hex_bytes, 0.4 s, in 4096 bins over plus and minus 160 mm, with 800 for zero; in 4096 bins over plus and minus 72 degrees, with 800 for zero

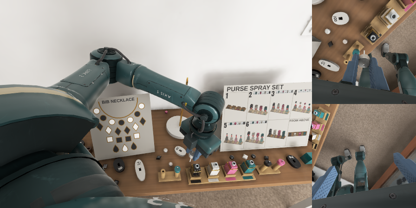R 410 211 10, 0 100 0, 74 0 -67, 110. L 121 451 259, -2 100 0, 55 1 -83, 21. Base. Head 42 42. Camera 624, 0 67 74, 100 0 0

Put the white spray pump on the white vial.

800800800800800800000B749FD81C800800800FF8800800800800800
